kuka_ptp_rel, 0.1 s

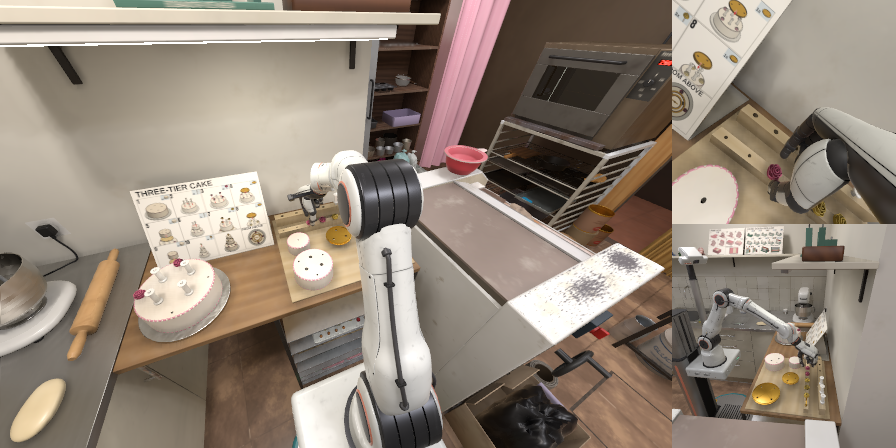R joints 6 25 96 10 28 -32, 747 -24 987, 0 0 -100, 100 9 0, 25, tips 21 34 176, 22 99 178, 9 61 105, -14 57 94, -30 55 84. Torso joints 525. Base. Camera 21 127 1599, 70 -26 -66, -35 -94 0

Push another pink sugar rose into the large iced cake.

PTP_REL {A1 -0.05, A2 0.28, A3 0.35, A4 0.60, A5 -0.71, A6 -0.23}
